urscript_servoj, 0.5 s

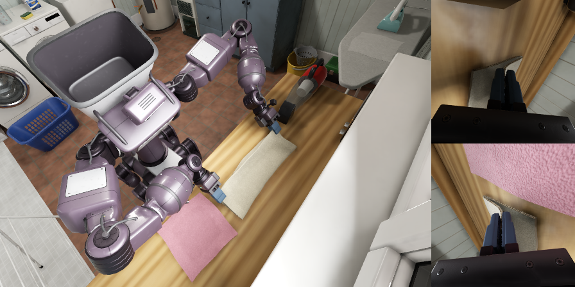R joints 136 52 -99 133 -136 89 27, 647 -30 38, 76 0 -65, -65 0 -76, 3. L joints 114 114 -91 139 38 -47 170, 649 368 40, 75 0 -66, 66 0 75, 3. Torso joints 79. Camera 879 -204 820, -43 37 -82, 76 64 -11
servoj([2.3766, 0.9113, -1.7269, 2.3137, -2.3753, 1.5579, 0.4793]) # right
rq_move(247) # right
servoj([1.9843, 1.9978, -1.5909, 2.4202, 0.6652, -0.8128, 2.9607]) # left
rq_move(246) # left
set_torso([0.079])

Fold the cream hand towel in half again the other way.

servoj([2.3623, 0.8998, -1.7402, 2.3176, -2.4087, 1.5729, 0.4945]) # right
rq_move(184) # right
servoj([1.9671, 1.9928, -1.6040, 2.4250, 0.6114, -0.8051, 3.0014]) # left
rq_move(184) # left
